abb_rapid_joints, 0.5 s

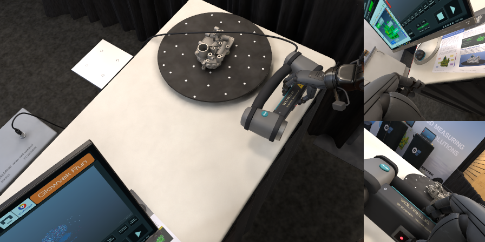R joints 92 40 -7 118 -67 -56 25, 122 -580 868, 32 3 -95, 67 -71 21, 34, tips 12 14 104, 18 60 105, 4 60 106, -11 61 102. L joints -40 58 -10 120 56 -33 -27, 425 -58 913, 0 0 -100, -100 0 0, 81, tips 13 10 103, 18 -89 104, 3 -89 105, -11 -90 102. Torso joints 195. Camera 450 -96 1715, 0 -48 -88, -99 15 -8
T_ROB_R: MoveAbsJ [91.6,39.8,-6.9,117.5,-67.0,-55.8,25.2], vmax, fine, tool0;
T_ROB_R: g_MoveTo 33.6;
T_ROB_R: Set_thumb [12.3,14.1,104.1];
T_ROB_R: Set_index [18.3,60.3,105.1];
T_ROB_R: Set_middle [3.7,60.4,105.5];
T_ROB_R: Set_ring [-10.7,60.9,101.9];
T_ROB_L: MoveAbsJ [-40.2,58.0,-9.6,120.1,56.5,-33.3,-27.2], vmax, fine, tool0;
T_ROB_L: g_MoveTo 80.6;
T_ROB_L: Set_thumb [12.6,10.3,103.3];
T_ROB_L: Set_index [17.8,-89.0,104.3];
T_ROB_L: Set_middle [3.4,-89.5,105.3];
T_ROB_L: Set_ring [-10.6,-90.1,102.1];
Set_torso [194.9];

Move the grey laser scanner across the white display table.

T_ROB_R: MoveAbsJ [91.4,49.6,-6.2,111.1,-62.9,-57.2,21.3], vmax, fine, tool0;
T_ROB_R: g_MoveTo 18.4;
T_ROB_R: Set_thumb [20.3,58.9,83.1];
T_ROB_R: Set_index [16.9,36.9,96.2];
T_ROB_R: Set_middle [4.2,46.3,100.0];
T_ROB_R: Set_ring [-9.8,53.8,99.8];
T_ROB_L: MoveAbsJ [-40.1,58.0,-9.5,120.3,56.3,-33.4,-27.0], vmax, fine, tool0;
